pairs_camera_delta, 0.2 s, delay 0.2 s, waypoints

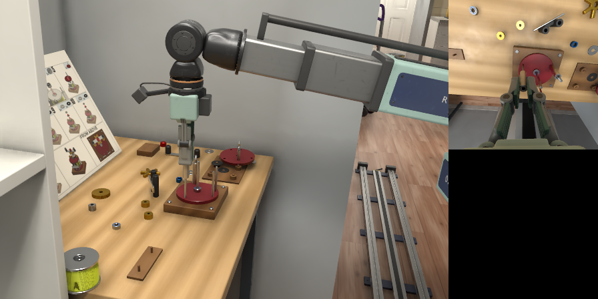R -76 13 903, -4 93 37, 11 -36 93, 11. Base. Camera 466, 4 -93 -36

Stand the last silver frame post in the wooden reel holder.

position x=+0 y=+7 z=+3 rotation rx=-0.2 ry=-0.4 rz=+0.2 grip=-3 | base forward=+0 left=-1 turn_left=+0.0
